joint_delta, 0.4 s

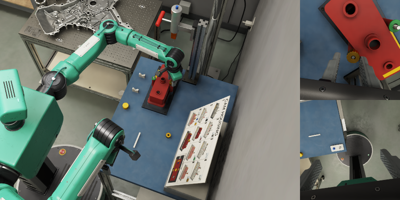R joints 126 15 -80 78 -57 114 -107, 501 -17 524, 0 0 -100, 0 -100 0, 110. L joints 79 77 -73 91 88 -97 -124, 542 574 156, 0 0 -100, -68 73 0, 36. Torso joints 628. Base. Camera 747 -351 1672, -16 45 -88, 94 34 1

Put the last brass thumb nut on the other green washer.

R499501500503500498502500 L517454490534503489918511 T502 B500500500
